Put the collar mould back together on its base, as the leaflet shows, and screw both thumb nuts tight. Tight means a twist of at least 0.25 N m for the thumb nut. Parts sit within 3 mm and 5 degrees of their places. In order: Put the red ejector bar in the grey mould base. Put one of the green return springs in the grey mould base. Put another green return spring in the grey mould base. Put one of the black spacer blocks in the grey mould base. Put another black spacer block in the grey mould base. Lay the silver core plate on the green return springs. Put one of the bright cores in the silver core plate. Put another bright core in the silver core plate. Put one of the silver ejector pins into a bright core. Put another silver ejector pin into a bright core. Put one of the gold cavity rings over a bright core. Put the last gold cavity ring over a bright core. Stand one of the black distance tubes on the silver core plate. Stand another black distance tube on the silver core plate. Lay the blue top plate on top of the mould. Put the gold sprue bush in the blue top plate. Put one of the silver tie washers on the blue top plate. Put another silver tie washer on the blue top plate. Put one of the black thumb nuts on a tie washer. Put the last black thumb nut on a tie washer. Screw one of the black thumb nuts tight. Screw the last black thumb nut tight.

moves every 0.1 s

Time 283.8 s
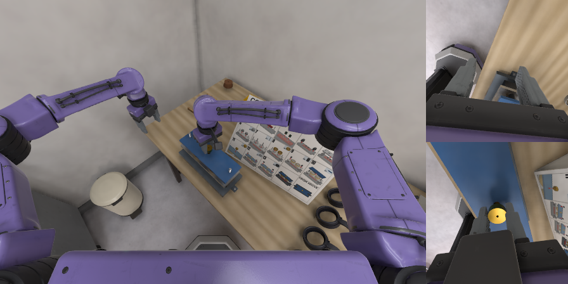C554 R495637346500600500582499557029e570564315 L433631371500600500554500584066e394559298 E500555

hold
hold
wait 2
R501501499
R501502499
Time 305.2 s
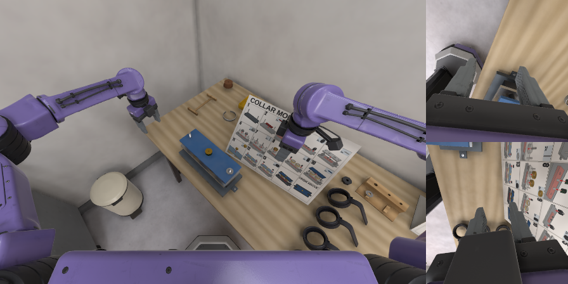C554 R556612326499600500552500585040e625559277 L433631371500600500554500584066e394559298 E500555

R568483498499485499500
R568485498499485499500
R564486497500486499500
R560488496500487499500
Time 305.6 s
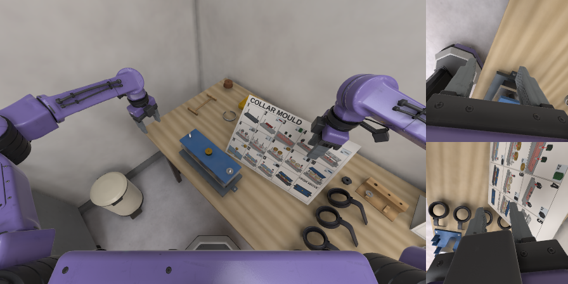C554 R578606325499600500537500593040e632562261 L433631371500600500554500584066e394559298 E500555

R552490496500489499500
R546492496499490499500
R546493496500490499500
R551492495500489499500
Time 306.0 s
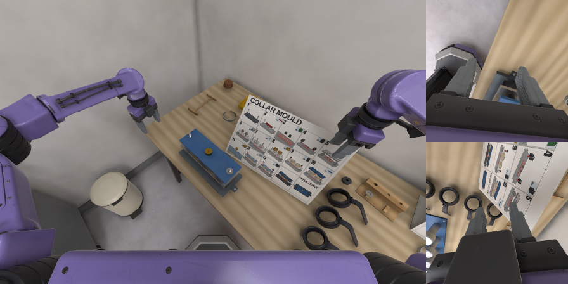C554 R594603324499600500525500597040e634565252 L433631371500600500554500584066e394559298 E500555

R559493493500487499500
R565493491500486499500
R568495489500485499500
R569497489500485500500e501507478
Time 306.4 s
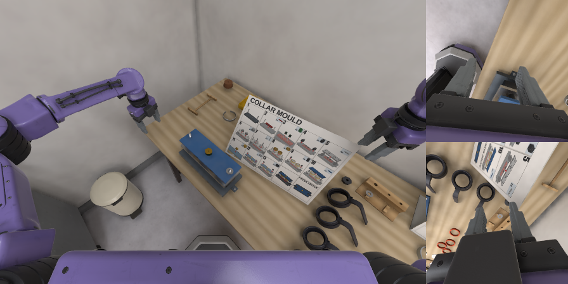C554 R617601321499600500508500600040e635569243 L433631371500600500554500584066e394559298 E500555

R568501488500485499500e499506481
R568505488499485499500e499505484
R567511487500485499500e499505486
R566517486500485499500
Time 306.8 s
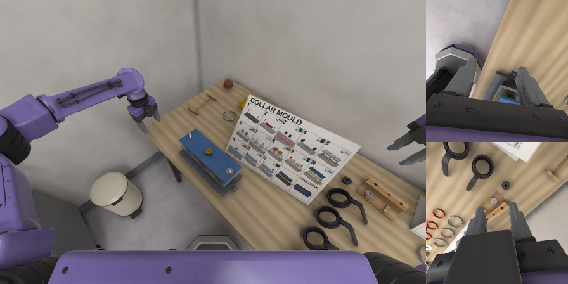C554 R640602317499600500490500600040e634571237 L433631371500600500554500584066e394559298 E500555

R563526486500485499500
R558534487500485499500
R550544489500485499500
R541553491500485499500
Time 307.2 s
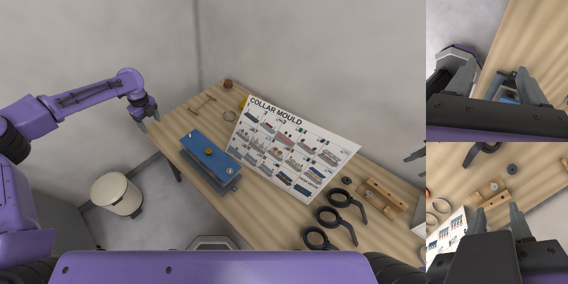C554 R656612314499600500475500597040e634573235 L433631371500600500554500584066e394559298 E500555

R529560494501484499500
R519565496501484499500
R509568498501485499500
R504568499501485499500
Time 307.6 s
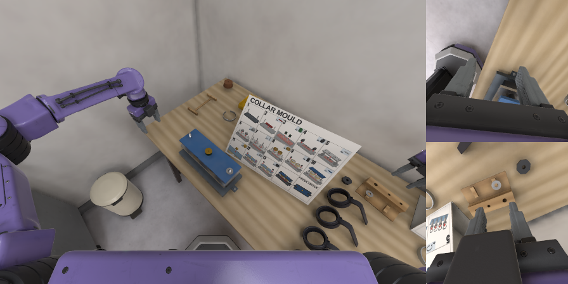C554 R664632312499600500458500591040e634575234 L433631371500600500554500584066e394559298 E500555

R501565500501486499500
R500559500501487499500
R500548500501490499500
R500535500501492499500
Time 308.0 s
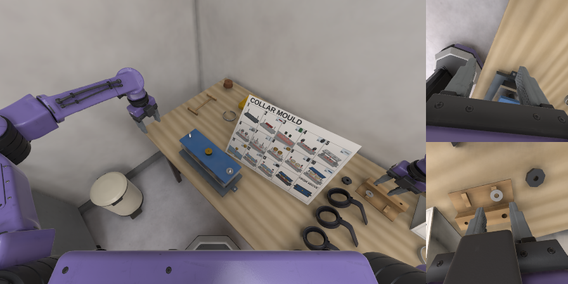C554 R665654312499600500444500583040e634575237 L433631371500600500554500584066e394559298 E500555

R500521500
hold
hold
hold
hold
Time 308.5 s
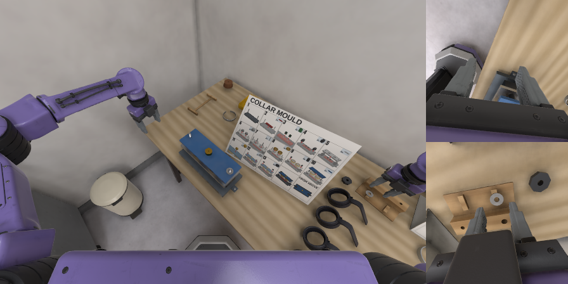C554 R665658312500600500442500581040e634574239 L433631371500600500554500584066e394559298 E500555

R500510500500500500500
R500520500
R499529499
R499530500
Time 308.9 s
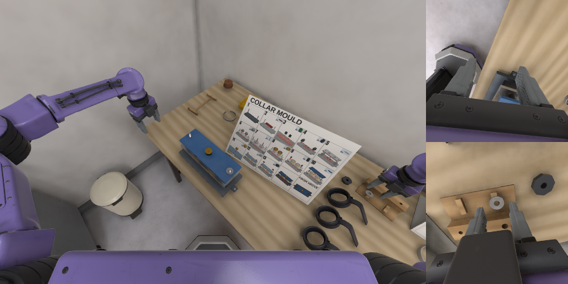C554 R665663312500600500442500581040e634574241 L433631371500600500554500584066e394559298 E500555

R500525499
R500518499
hold
R500504500
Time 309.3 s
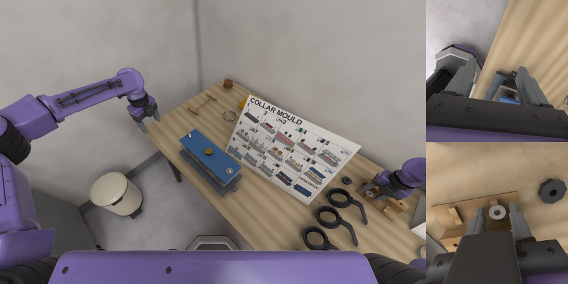C554 R665670312500600500442500581040e634573245 L433631371500600500554500584066e394559298 E500555

hold
hold
hold
R500500500500500500460
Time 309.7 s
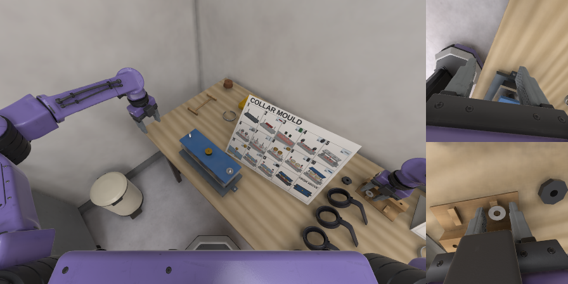C554 R665670312500600500442500581040e634573246 L433631371500600500554500584066e394559298 E500555

hold
hold
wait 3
R500498500
R500490500
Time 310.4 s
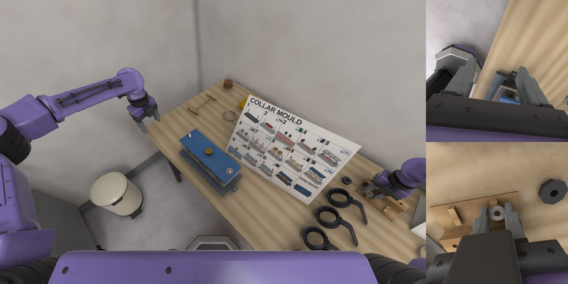C554 R665670312500600500442500581027e634573246 L433631371500600500554500584066e394559298 E500555

R499479500500499500500
R499464500500497500500
R500451499500496500500
R500440499499495500500
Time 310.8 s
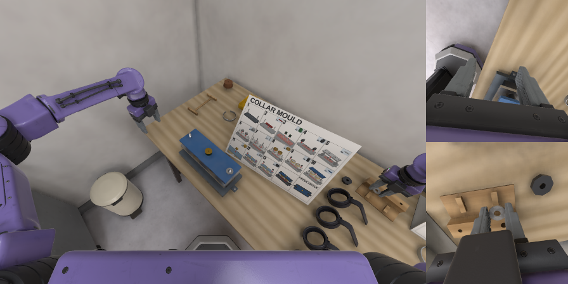C554 R665658312500600501439499579027e634574239 L433631371500600500554500584066e394559298 E500555

R500433499499494500500
R500430500499493500500
R500429500499493500500
R498429500499493500500
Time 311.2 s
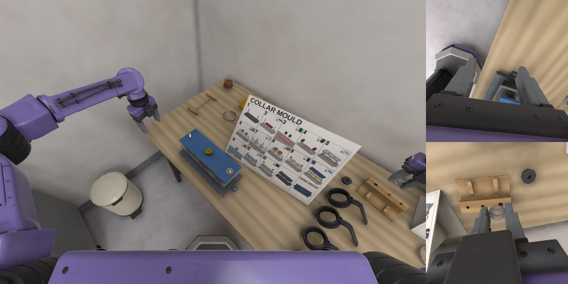C554 R665635312501600501434500575027e634576234 L433631371500600500554500584066e394559298 E500555

R495429501499493500500
R488431503499493501500
R479435505499493501500
R466442508499493501500
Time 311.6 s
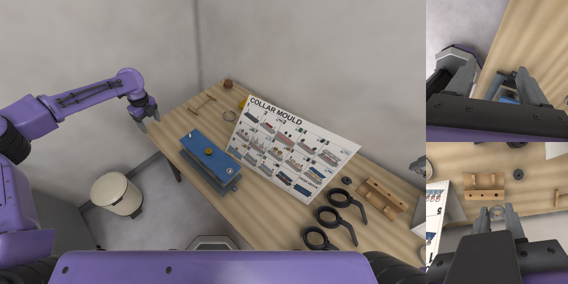C554 R660612313500600501428500569027e634574234 L433631371500600500554500584066e394559298 E500555

R454451510499492500500
R443463512499492500500
R436475514499493500500
R432486514499493501500
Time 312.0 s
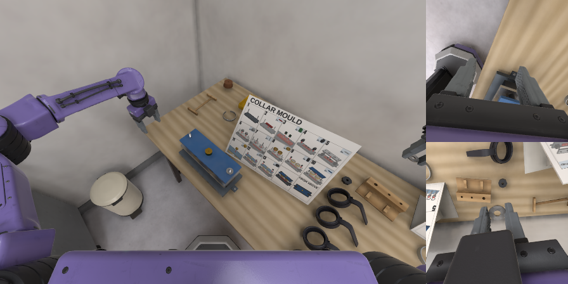C554 R645601316501600500423501564027e634572236 L433631371500600500554500584066e394559298 E500555

R430494514500493501500
R429501513500493501500
R429506513500493501500
R430511511499493501500
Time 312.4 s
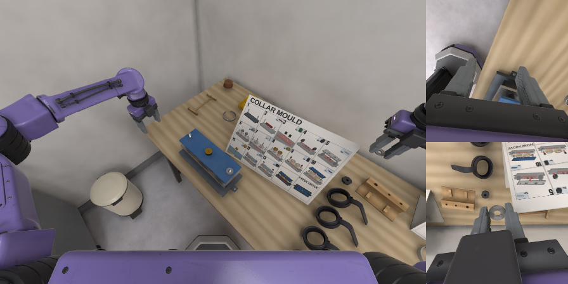C554 R620600321501600500418501557027e635570241 L433631371500600500554500584066e394559298 E500555

R433513510499493501500
R440514508500494501500
R448513507500495501500
R452513506500495501500
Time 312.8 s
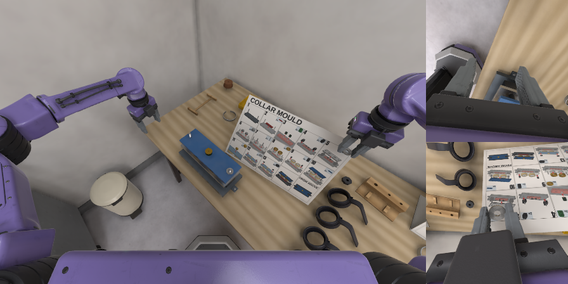C554 R601605323501600500414501551027e634567247 L433631371500600500554500584066e394559298 E500555

R451514505500495501500
R445516506500494501500
R438518506500494501500
R433520506500493501500
